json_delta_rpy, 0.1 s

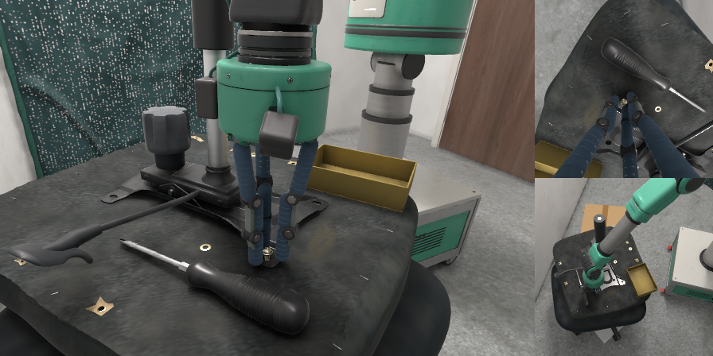R 717 537 601, 0 0 -100, 95 31 0, 19. Camera 859 807 829, -41 -81 -43, -90 44 3

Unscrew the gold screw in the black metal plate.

{"arm": {"position": {"x": -0.6, "y": 0.4, "z": 0.3}, "rotation": {"roll": 0.1, "pitch": -0.1, "yaw": -10.8}}}
